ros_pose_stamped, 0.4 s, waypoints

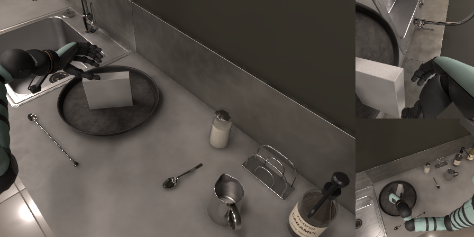R 379 278 156, 72 -44 -54, 53 85 0, 57, tips 15 11 124, 24 83 125, 5 82 125, -14 81 122, -35 80 110. Camera 73 -433 733, 46 50 -74, 75 -67 2
pose: {position: {x: 0.3785, y: 0.2780, z: 0.1560}, orientation: {x: 0.239, y: 0.844, z: -0.131, w: 0.462}}
gripper: {position: 0.0568}
thumb: {thumb_x: 0.0150, thumb_y: 0.0108, thumb_z: 0.1239}
index: {index_x: 0.0237, index_y: 0.0827, index_z: 0.1252}
middle: {middle_x: 0.0050, middle_y: 0.0825, middle_z: 0.1247}
ring: {ring_x: -0.0138, ring_y: 0.0808, ring_z: 0.1219}
little: {little_x: -0.0350, little_y: 0.0801, little_z: 0.1097}

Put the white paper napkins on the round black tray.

pose: {position: {x: 0.3446, y: 0.2992, z: 0.2057}, orientation: {x: 0.234, y: 0.823, z: -0.144, w: 0.498}}
gripper: {position: 0.0664}
thumb: {thumb_x: 0.0151, thumb_y: 0.0062, thumb_z: 0.1247}
index: {index_x: 0.0245, index_y: 0.0875, index_z: 0.1261}
middle: {middle_x: 0.0050, middle_y: 0.0877, middle_z: 0.1256}
ring: {ring_x: -0.0144, ring_y: 0.0876, ring_z: 0.1218}
little: {little_x: -0.0370, little_y: 0.0873, little_z: 0.1096}
